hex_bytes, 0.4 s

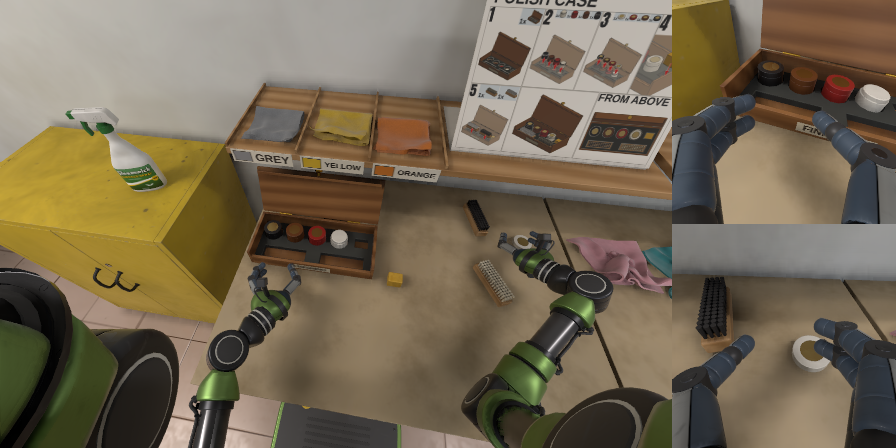R 551 672 447, 23 39 89, 97 -15 -19, 58, tips 0 -38 146, 12 37 146, -12 37 147. L -158 641 325, -7 33 94, 100 -1 8, 56, tips 0 37 145, 12 -36 147, -12 -36 147. Base. Camera 1531, 0 80 60, 100 0 0

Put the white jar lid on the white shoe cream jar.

72E98095179D7D58338A48008008008008008008008008008008058018008008008F0800800800800800800800800800800800800
